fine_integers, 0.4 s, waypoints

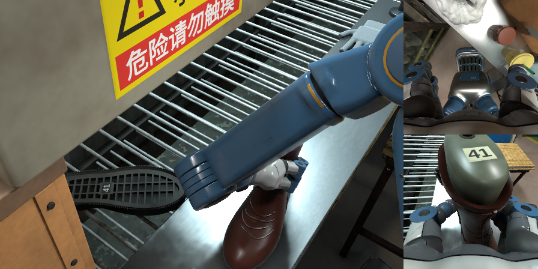R 70 -608 122, -68 -54 -50, -62 78 0, 53, tips 0 -33 116, 15 42 117, -15 44 117. L 515 -32 329, 0 0 -100, 0 -100 0, 115, tips 0 72 116, 15 -71 117, -15 -71 117. Camera 283 -133 682, -11 -70 -71, -99 14 2
6961,-60763,12206,6988,-19977,4009,5294,0,-3280,11569,1511,4186,11749,-1493,4362,11733,51541,-3158,32895,-31415,-7,5,11460,0,7197,11557,1522,-7066,11729,-1518,-7065,11729

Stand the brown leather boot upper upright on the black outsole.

7099,-60737,15150,7117,-20175,3890,3794,0,-1588,10875,1506,2646,11456,-1493,2885,11434,51538,-3137,32981,-31421,-17,-1,11460,0,7197,11557,1522,-7067,11728,-1518,-7067,11728
